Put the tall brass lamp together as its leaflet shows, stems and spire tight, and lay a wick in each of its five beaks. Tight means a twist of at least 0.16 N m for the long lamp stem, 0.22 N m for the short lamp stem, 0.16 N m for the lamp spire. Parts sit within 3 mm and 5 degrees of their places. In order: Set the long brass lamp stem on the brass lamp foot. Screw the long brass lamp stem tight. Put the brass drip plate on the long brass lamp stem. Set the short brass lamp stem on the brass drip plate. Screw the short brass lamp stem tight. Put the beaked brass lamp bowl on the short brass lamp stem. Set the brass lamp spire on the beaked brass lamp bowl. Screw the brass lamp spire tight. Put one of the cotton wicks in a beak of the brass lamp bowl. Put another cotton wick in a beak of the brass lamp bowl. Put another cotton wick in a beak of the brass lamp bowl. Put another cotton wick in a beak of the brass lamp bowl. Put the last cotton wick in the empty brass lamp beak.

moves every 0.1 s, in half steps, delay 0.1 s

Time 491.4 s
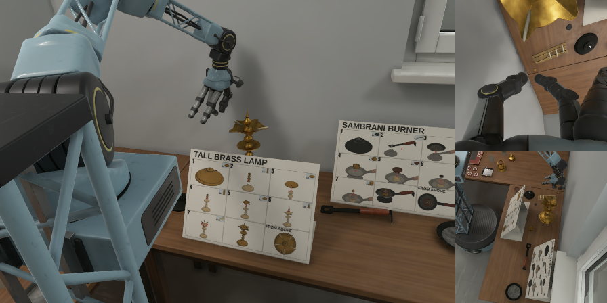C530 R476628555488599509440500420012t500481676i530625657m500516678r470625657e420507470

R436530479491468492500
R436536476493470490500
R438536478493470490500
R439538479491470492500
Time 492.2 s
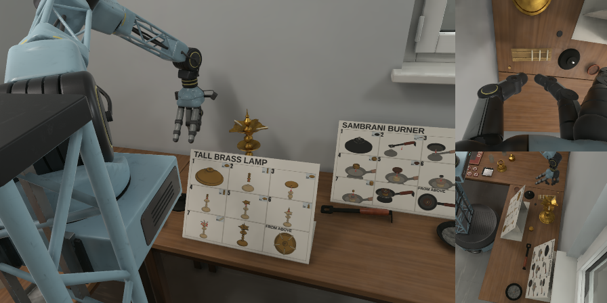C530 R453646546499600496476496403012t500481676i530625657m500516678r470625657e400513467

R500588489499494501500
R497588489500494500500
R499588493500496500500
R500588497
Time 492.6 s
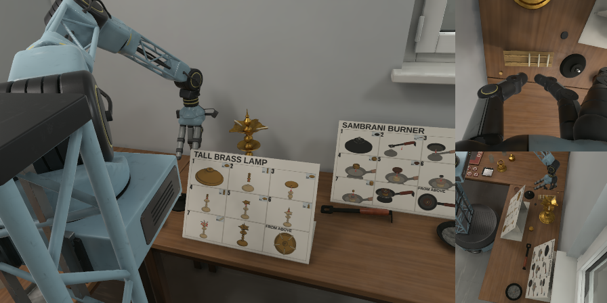C530 R452664544499600495481495402012t500481676i530625657m500516678r470625657e401525470

R501584501e510564510
R500576500
R499560499
R497548497
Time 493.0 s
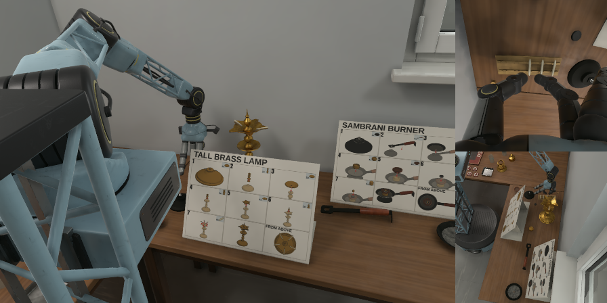C530 R452681544499600494481494402012t500481676i530625657m500516678r470625657e403538472

R497530500
R499518499
hold
hold
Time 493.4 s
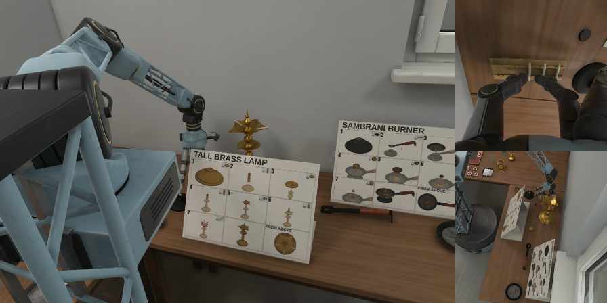C530 R452687543499600495481494402012t500481676i530625657m500516678r470625657e405544473

hold
R500500500
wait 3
R501500499
R503502500
R501506501
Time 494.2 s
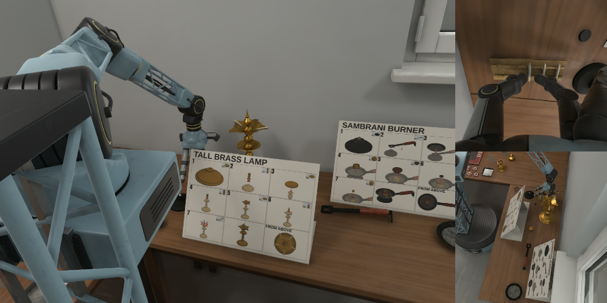C530 R452688543499600495481495402012t500481676i530625657m500516678r470625657e405544473

R501510501
R500512500
R501512499
R501512501
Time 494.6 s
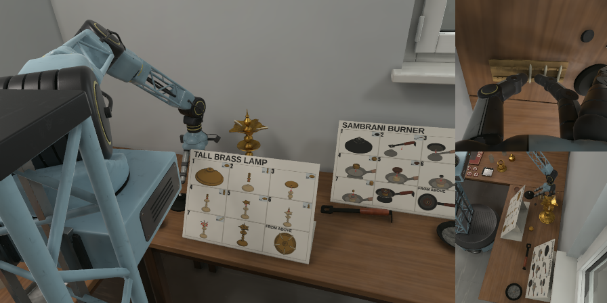C530 R452690544499600495481495402012t500481676i530625657m500516678r470625657e405545473

R501512501
R500510500
R501510499
R500508500
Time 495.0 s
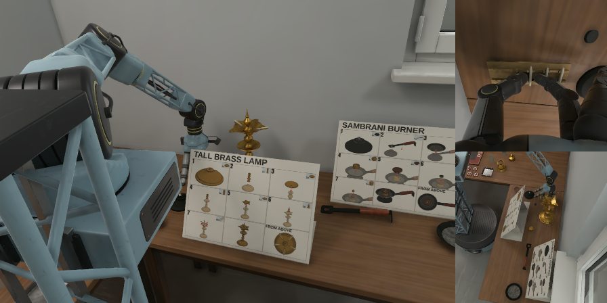C530 R453692544499600495481495402012t500481676i530625657m500516678r470625657e406547473

R500506500
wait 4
Rt500504500m500497500
Rt500505500m500495500
Rt500505500m500495500
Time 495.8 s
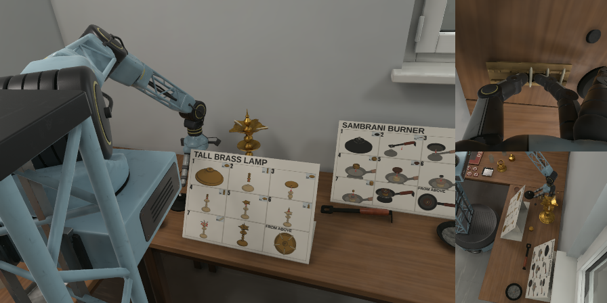C530 R453693544499600495481495402011t500482676i530625657m500516678r470625657e407548473

Rt500505500m500495500
Rt500505500m500495500
Rt500501499m500498499
Rt500504498i500497502m500494497r500497502
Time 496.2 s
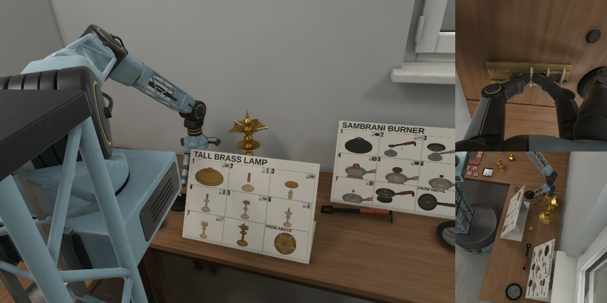C530 R453693544499600495481495402002t500486676i530625657m500511679r470625657e407548473

Ri500494505r500494505
Rt500505498i500493506m500493497r500493506
Ri500492506m500494498r500492506
Ri500492506r500492506
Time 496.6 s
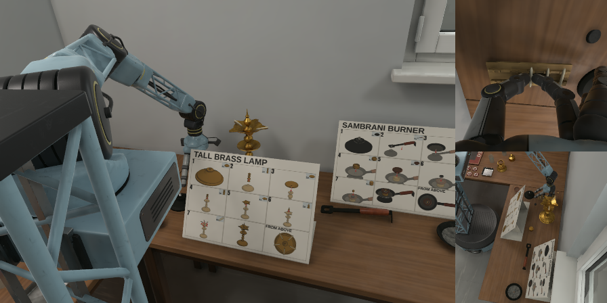C530 R453693544499600495481495402001t500487676i530620661m500511678r470620661e407548473

Ri500494504r500494504
Ri500494504r500494504
hold
Ri500495503r500495503
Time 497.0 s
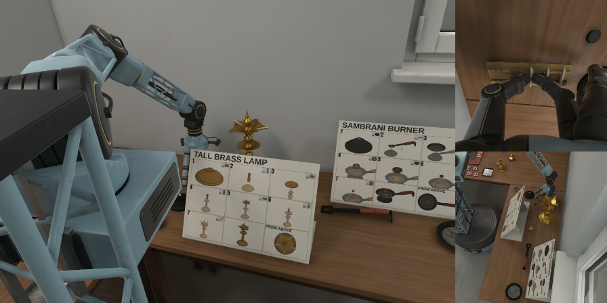C530 R453693544499600495481495402001t500487676i530611668m500511678r470611668e407548473

hold
hold
R500498500
R501496499
R501492499503498500500
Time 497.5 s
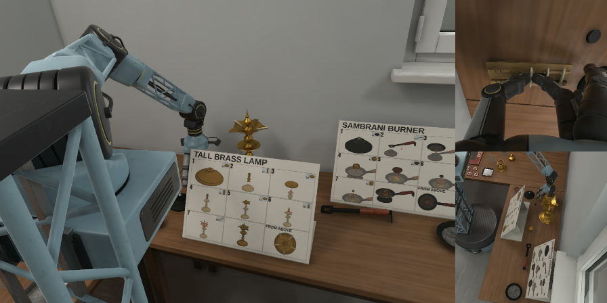C530 R453693544499600495481495402001t500487676i530606670m500511678r470606670e407548473

R500486500
R500482500503498500500
R500482500
R501484499504498499500t500503499m500495498
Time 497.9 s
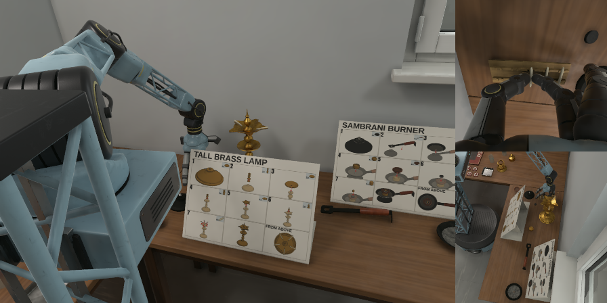C530 R453690544499600497482497402000t500487676i530606670m500511678r470606670e406545473

R501482499i500502499r500502499
R500482500i500503498r500503498
R500486500501500499500
R500492500
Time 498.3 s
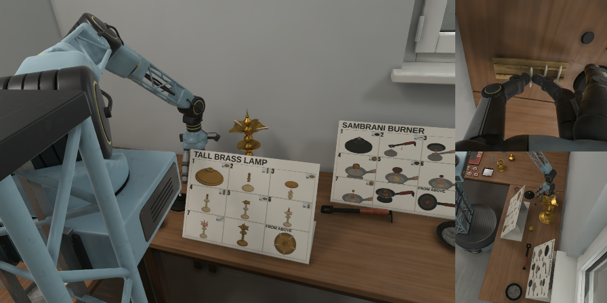C530 R453687544499600499483499402001t500487676i530608669m500511678r470608670e405541473

R500494500
R500496500
hold
R500500500501498501500
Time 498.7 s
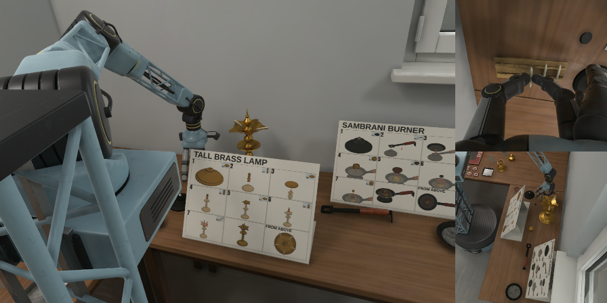C530 R453686544500600499483499402001t500487676i530609668m500511678r470609669e404539473

hold
hold
hold
R499494499
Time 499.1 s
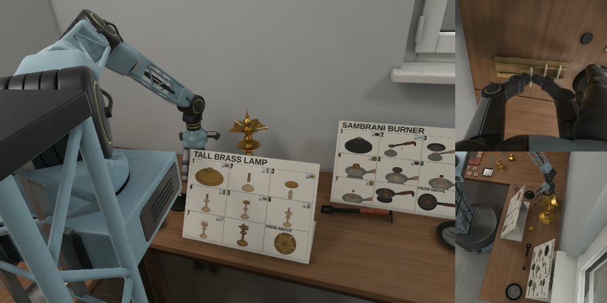C530 R453686544499600500484500401001t500487676i530609668m500511678r470609669e404539473

R501484499
R503472497500498500500
R503460497500496500500
R503442497500494500500e486458492
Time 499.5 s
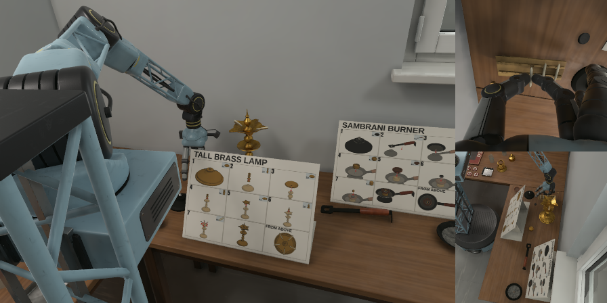C530 R453683543499600500484500401001t500487676i530609668m500511678r470609669e404536472

R504428496499494499500
R504420496499494499500
R506416497500494500500
R508414494500492500500
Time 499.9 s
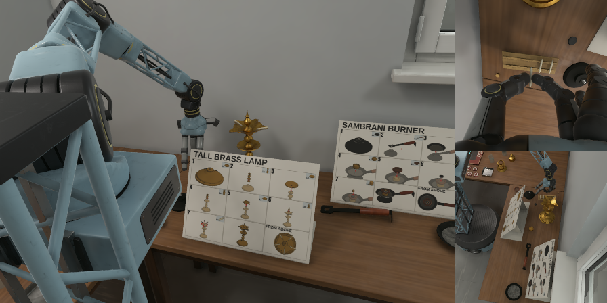C530 R454668543500600500488500401001t500487676i530609668m500511678r470609668e401525470

R508412491497492500500
R511412491499490501500
R518416493497488503500e508444483
R531420489497486506500t500504499m500494498
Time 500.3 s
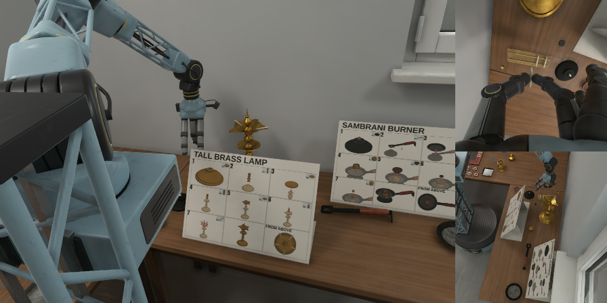C530 R455650541499600501495501400001t500487676i530609668m500511678r470609668e401510467

R540424483497484508500t500505498i500499501r500499501
R547424481499482510500i500498502r500498502
R548428477499480510500i500497502r500497502
R547432479499480510500m500493497
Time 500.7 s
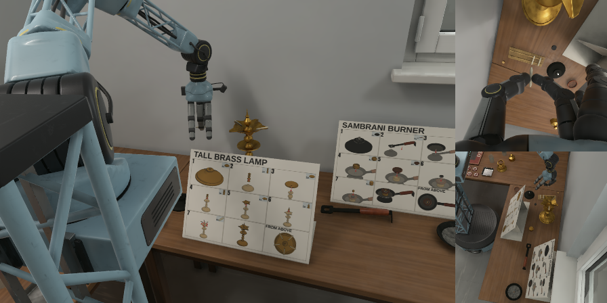C530 R463634538494600500506500400000t500487676i530609669m500511678r470609669e408498464

R549440479497480511500e549462493
R561456476496480513500
R572474476496480513500
R579490474497480511500
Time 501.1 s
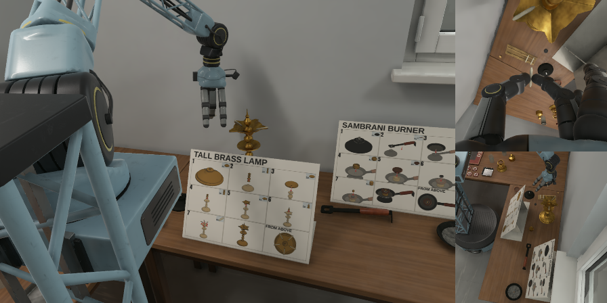C530 R474621533487599497521500402000t500487676i530606671m500511678r470606671e419489462

R578502476497480511500
R562518480497486508500
R545532488497490506500
R527540496
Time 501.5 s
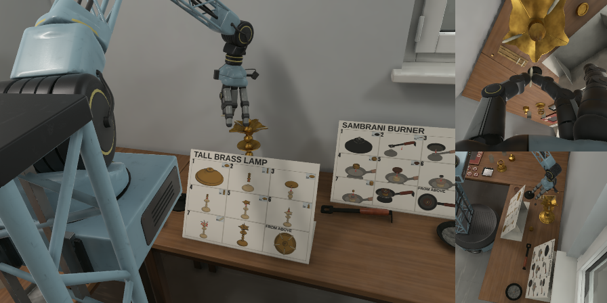C530 R489621528480598493534500406000t500487676i530606671m500511678r470606671e435490464

R514540500t500504499m500494498e513532513
R507530501t500503499m500495498r500501499
R504520501i500502499r500502499
Ri500503498r500503498
